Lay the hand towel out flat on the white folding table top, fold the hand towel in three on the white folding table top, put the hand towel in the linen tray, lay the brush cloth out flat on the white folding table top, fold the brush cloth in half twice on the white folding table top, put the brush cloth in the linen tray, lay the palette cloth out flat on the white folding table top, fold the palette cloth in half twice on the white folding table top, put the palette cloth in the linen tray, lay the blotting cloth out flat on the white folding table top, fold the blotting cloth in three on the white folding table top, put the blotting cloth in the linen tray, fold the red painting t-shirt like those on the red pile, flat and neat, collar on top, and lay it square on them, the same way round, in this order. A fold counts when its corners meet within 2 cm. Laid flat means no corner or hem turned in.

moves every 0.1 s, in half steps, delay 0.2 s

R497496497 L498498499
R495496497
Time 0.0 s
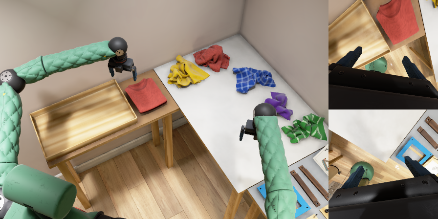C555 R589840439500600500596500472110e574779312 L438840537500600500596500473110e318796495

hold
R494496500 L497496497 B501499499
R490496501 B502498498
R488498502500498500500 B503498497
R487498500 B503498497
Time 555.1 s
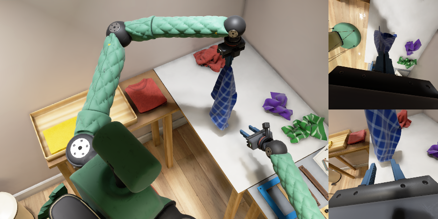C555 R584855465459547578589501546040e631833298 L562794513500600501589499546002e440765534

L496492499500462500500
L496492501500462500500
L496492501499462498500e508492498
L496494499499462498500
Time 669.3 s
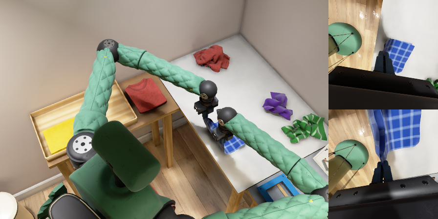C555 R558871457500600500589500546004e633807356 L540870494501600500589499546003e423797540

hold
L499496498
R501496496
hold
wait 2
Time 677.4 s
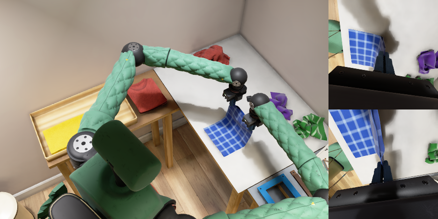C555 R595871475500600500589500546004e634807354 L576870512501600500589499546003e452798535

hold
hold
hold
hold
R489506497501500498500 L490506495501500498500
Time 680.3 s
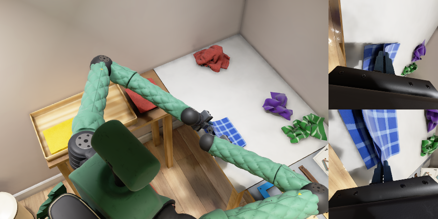C555 R569897462555578529569437536004e629821365 L549897499556577530568437536003e410821538

hold
hold
hold
hold
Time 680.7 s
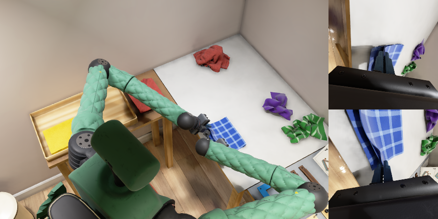C555 R567900462559575531566434534004e628824367 L547900498560574531565433535003e407826537

hold
R499498496
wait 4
R499500496 L499502498
R496504495 L498506499
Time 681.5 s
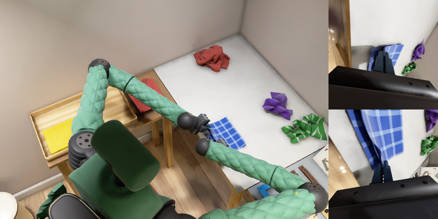C555 R567900461559575531567434534004e628824367 L547900498559574531566433535003e407826537

R494506493 L495508497
R494506493 L495506497
R496506495 L495506497
R496506495 L497506497
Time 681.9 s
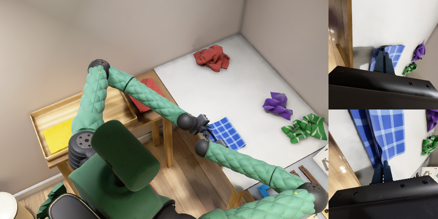C555 R567902461559575531567434534004e627825367 L547902498560574531565433535003e407827537

hold
R499500496
hold
hold
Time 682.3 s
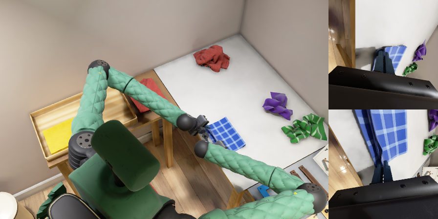C555 R566903460559575531566434534004e627826367 L546903498560574531565433535003e406828536

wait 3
L501496496
hold
hold
L499498498
hold
hold
R499498498499500498507 L499498498500500500515
L499498498500500500508
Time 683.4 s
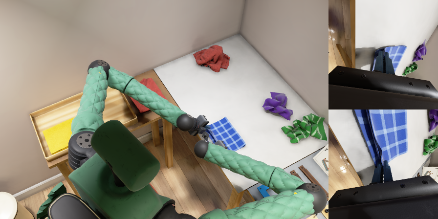C555 R566903460559575531566434534004e627826367 L546903498560574531565433535003e406828536

hold
L499500496
hold
hold
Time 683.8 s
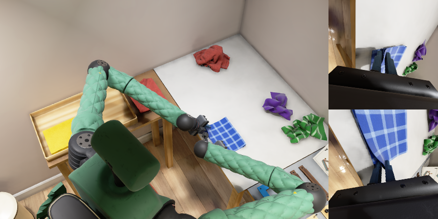C555 R566903460559574530566433535011e627826368 L546903498560574531565433535011e406828536

R501496498501500502507 L501498498502500499507
L501496498
R499498496500500500500 L499496496500500500500
L499498496
L499498498
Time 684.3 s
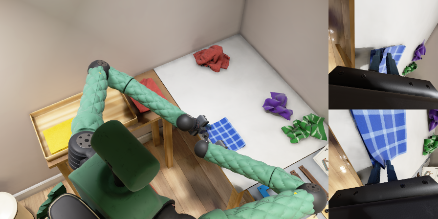C555 R566903460559575531566434534018e627826367 L546903498560574532565432534017e406828536

R494490495 L494490495
R484480490 L484480490e497486503
R479472487 L479472487
R479468487 L481468487
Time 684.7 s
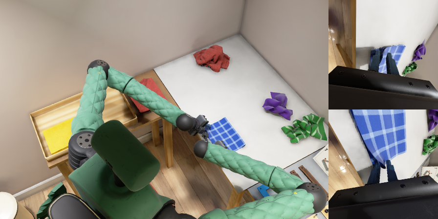C555 R565902460559575531566433535018e627826368 L545902498560574531565433535018e406828536

R482470489e498488509 L481468487
R482474489 L482472489
R489482491 L489480491
hold
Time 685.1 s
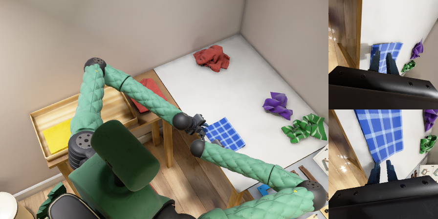C555 R561896458559575531566433535018e627824369 L541896495560574531565433535018e403824537

L501496496
hold
R499498496
hold
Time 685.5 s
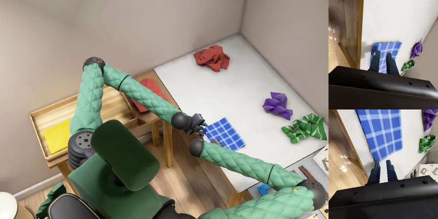C555 R560894457559575530566433535018e627824370 L540894495560574531565433535018e401823537

hold
hold
hold
hold
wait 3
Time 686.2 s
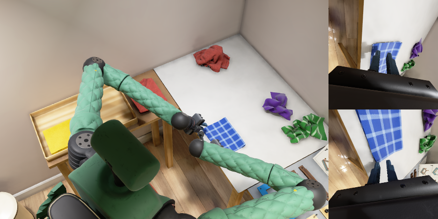C555 R560895457559575530566433535018e627824370 L540894495560574531565433535018e401823537

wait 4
R523500514500500500503 L525500507500500500503
R546504528 L549504517
R556510533e509490487 L558510520
R548514529502500499495 L551516518500500500495e549508502
R536516523 L538518516
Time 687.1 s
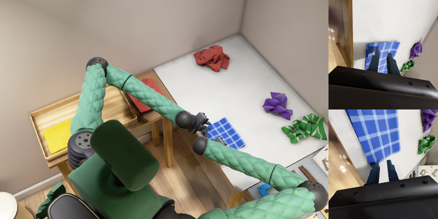C555 R566896461559575530566434535021e627823368 L547895497560574531565433535021e406824537

R525516513 L527514513
R516518506 L515516508
R509516502 L509514503
R504510499 L504508501
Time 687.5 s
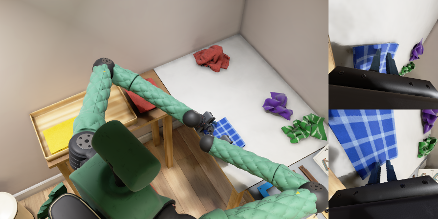C555 R573900466559574531566433534016e628823367 L555900501560574531565433535016e413825537

hold
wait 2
L499500496
L499504496
L499506496
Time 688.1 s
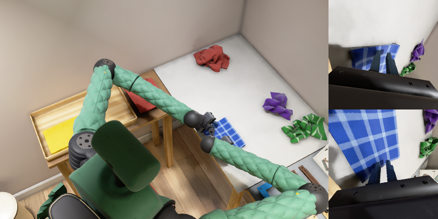C555 R574902466559574531566433534016e628824366 L555902502560574531565433535016e414827537

L501506496
L499496498
hold
hold
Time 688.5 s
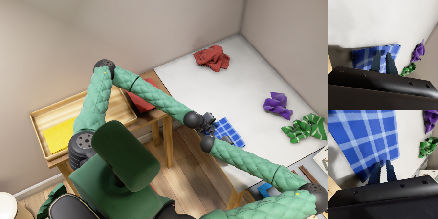C555 R574902466559574531566433534016e628824366 L555903501560574531565432535015e414827537

hold
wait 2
R499498498
R499502498
R499506498
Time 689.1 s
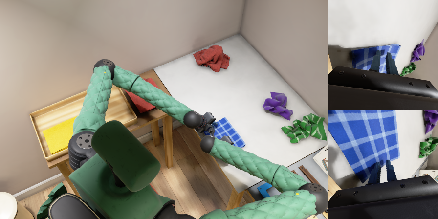C555 R574902466559574531566433534016e628824366 L555902501560574531565433535015e413827537

R499508498
R499496498
R501496498
hold
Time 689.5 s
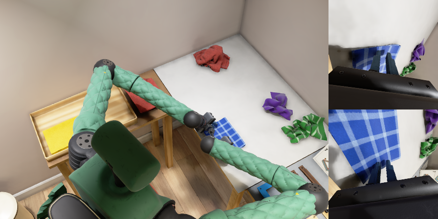C555 R574903466560574531566433534015e628825366 L555902501560574531565433535015e413827537

hold
hold
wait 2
R494498493 L494498493
R484498490 L484498490
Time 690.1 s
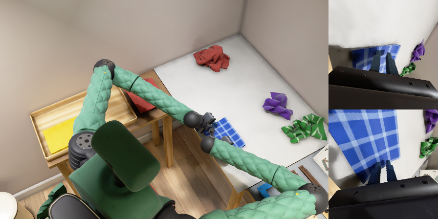C555 R574902466559574531566433534016e628824366 L555902501560574531565433535015e413827537

R478498488 L479498487
R477498486 L478498488
R479500485 L477498486
R479500487 L479498487
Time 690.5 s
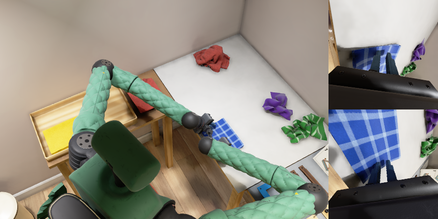C555 R571902465559574531566433534016e628825367 L552902500560574531565433535015e411828537

R479498487 L479500487
R479498485 L479500485
R477498486 L479498485
R477498486 L479498487
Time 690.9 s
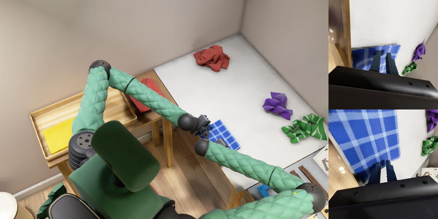C555 R567903462560574531566433534016e627827368 L548902498560574531565432535015e408828537

R479500487 L478498488
R479500487 L479498485
R484498490 L486498489
L494498493
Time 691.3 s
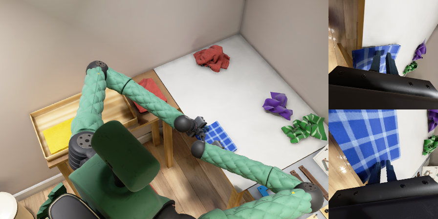C555 R562903460560574531566433534016e626829369 L543902495560574531565432535015e404829536

hold
hold
R486484489500500500504 L487486491501506502505
R471470481500500500513 L473474485499510502513
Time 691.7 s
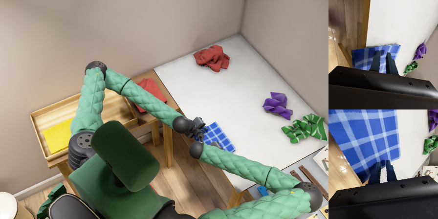C555 R561903459559574531566433534016e625830370 L542902494560574531565433535015e403829536

R460470477 L461470480499510502500
R454480472500500500513e491506519 L455478474501508502514
R445492469 L447490470e466492498
R447504470500500500513 L448502467500502500512
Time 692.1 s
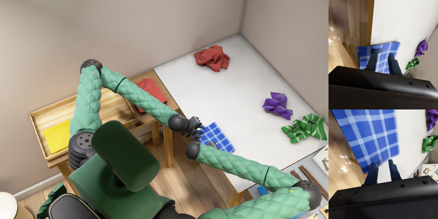C555 R554898456559574531566433534039e625830372 L535898492560575527568434531038e397826536

R464522477 L464522477
R489536491500500500509 L486538489500500500509
R504544499e494518495 L506544498
R512542505 L515540500
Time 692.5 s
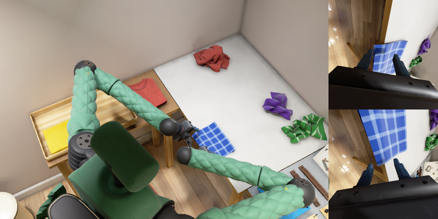C555 R545901451559574531566433534064e621835376 L527901487561575526569434530063e390826535

R522526510 L526526509
R532514515 L531512514
R537500518e512484486 L535500519e535494506
R534496515500500500493 L532494517500500500494
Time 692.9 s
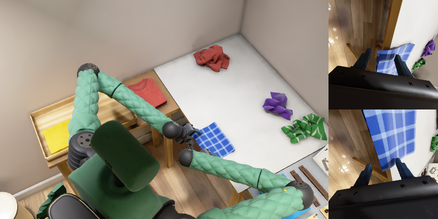C555 R549908453559574531566433535064e621838375 L530908488561575526569434530064e393831534

R517486507 L519486509
R502478499500500500482 L502480499500500500482
R492476494 L490478495
R489478491502500499486 L488478493500500500486
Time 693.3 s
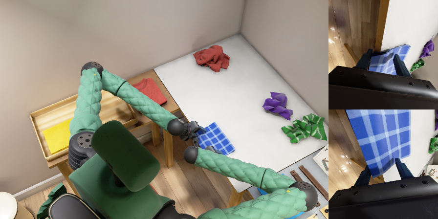C555 R554907456559575531566433535052e623835373 L536907491561575526569434530048e397830535

R491478492 L491478492
R494480493e501490504 L494480493
R496486495 L497486497
hold
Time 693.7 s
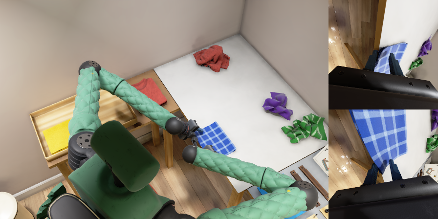C555 R552903455559574531566433534032e623834373 L534903491561575526569434530032e395828536

hold
R507496502500500500494 L506496500502500499494
R512496505 L511496503
R509496503 L509496502
hold
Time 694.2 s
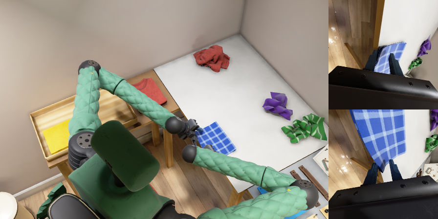C555 R552902455559574531566433534027e623832373 L534902491561575526568434530032e395827536

hold
hold
hold
hold
R499500496500500500494 L499498496500500500494
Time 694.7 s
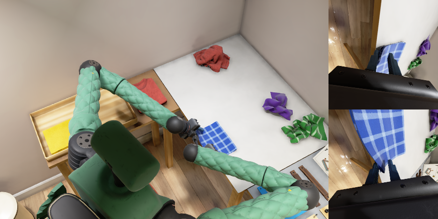C555 R553902456559574531566433534026e623832373 L535902491561575527568433530026e396827536

R496500495500500500487 L497500497500500500487
R494502495 L496502495
R494502495500500500492 L494502495501500502485
R494502495 L494502495
R496502495501500502495 L496500495500500500495
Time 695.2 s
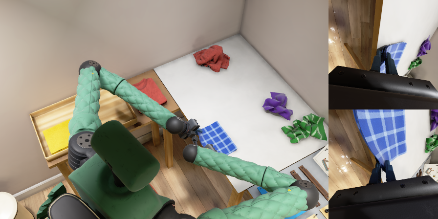C555 R553902455559574531566433534007e623832373 L534902491561575527568434530006e396827536

R496502495 L496502495
R496502495 L494502495
hold
hold
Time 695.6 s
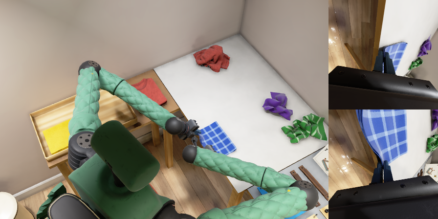C555 R552903455559575531566433534005e623833373 L533903491561575527569434530005e395828536

hold
hold
R501484498 L502486499500496500500
R504472499 L504472501502492499500
R506466500 L505466503502490499500e516490506
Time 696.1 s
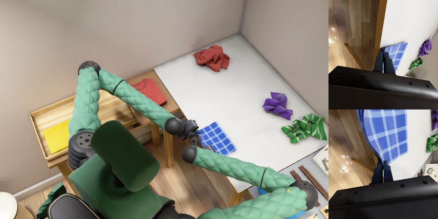C555 R552903454559575531566433534005e623834373 L533903491561575527568434530005e395828535

R510468499e508476498 L507468502500490500500
R513466500499502502500 L509466502
R513466502497502505500 L511466503499498504500
R511468503497500505500 L511468503497500505500
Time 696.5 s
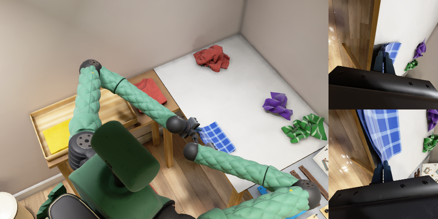C555 R553897455559575531566434534005e624830372 L534897491559575531566433535004e397826536

R511468503497500505500 L512468505497500505500
R511468503497500505500 L510468505497500505500
R509472503 L509470503499500504500
R507482502499500502500 L507478502
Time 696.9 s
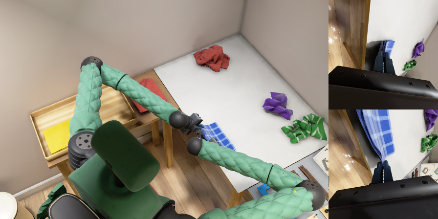C555 R556890456556578529569437536005e626826370 L537891493557577529568436536004e399822537

L502492499501500502500
hold
R499498496
L499496498
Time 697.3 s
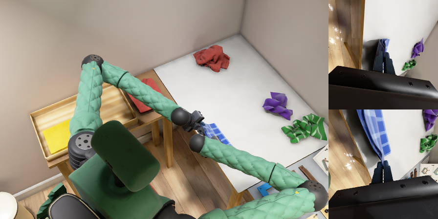C555 R557888457554579528570439536005e627824369 L538888493555578529570438536004e400820538

hold
hold
R501498496
hold
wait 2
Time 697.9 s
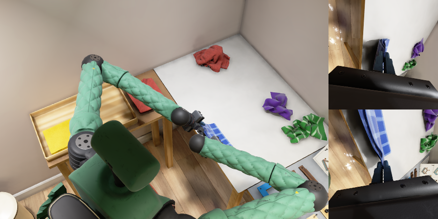C555 R557888457554579528570439536005e627824368 L538888493555578529570438536004e400819538

hold
R509478502495500506500 L509478503496498507500
R518458505493500512500e515470479 L519458507494498514500e538460509
R523448508493500517500 L526446509493500517500
R523448508491500517500 L523448508491500517500
R519448509489500520500 L519448509491500519500
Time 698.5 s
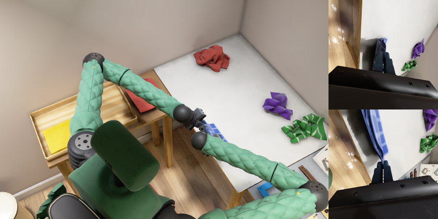C555 R559884458551582526573443538005e629821366 L540884494551581527572442538004e404816539

R519450507489500520500 L517448507491500519500
R518448505489502520500 L516446506490500522500e545458503
R514446504489502520500 L514444504488500522500
R511444503489500520500 L509444502490500522500
